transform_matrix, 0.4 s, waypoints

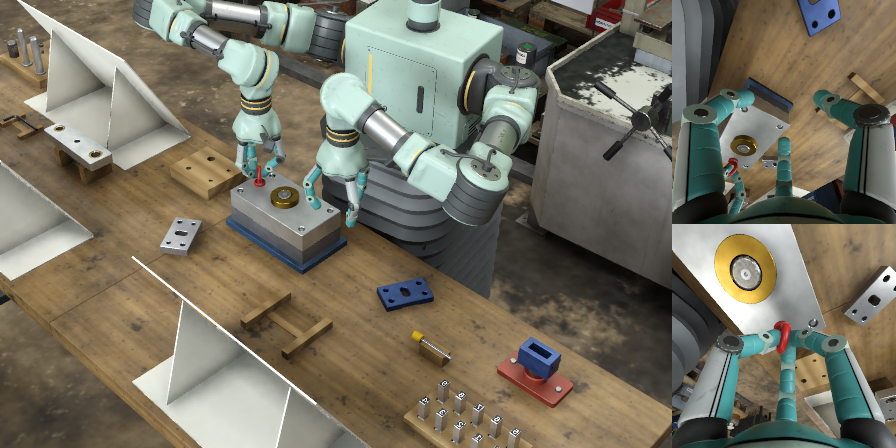R 345 -183 123, 3 0 -100, 40 -92 1, 5, tips 0 -10 143, 8 5 142, -6 10 143. L 383 49 164, 0 0 -100, 57 82 0, 76, tips 0 46 147, 40 -23 147, -40 -23 147. Camera 1532 830 1243, -64 -44 -63, -57 82 1
right matrix: 0.915 0.402 0.026 0.345 0.402 -0.916 -0.004 -0.183 0.022 0.014 -1.000 0.123; gripper: 0.005; thumb: 0.000 -0.010 0.143; index: 0.008 0.005 0.142; middle: -0.006 0.010 0.143
left matrix: -0.820 0.572 0.003 0.383 0.572 0.820 -0.002 0.049 -0.003 0.000 -1.000 0.164; gripper: 0.076; thumb: 0.000 0.046 0.147; index: 0.040 -0.023 0.147; middle: -0.040 -0.023 0.147

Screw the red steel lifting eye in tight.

right matrix: 0.861 -0.507 0.026 0.344 -0.507 -0.862 -0.004 -0.181 0.024 -0.010 -1.000 0.123; gripper: 0.011; thumb: 0.000 -0.015 0.145; index: 0.011 0.006 0.145; middle: -0.012 0.007 0.145
left matrix: -0.821 0.571 0.003 0.383 0.571 0.821 -0.002 0.050 -0.003 0.000 -1.000 0.164; thumb: 0.000 0.045 0.147; index: 0.040 -0.024 0.147; middle: -0.041 -0.023 0.147
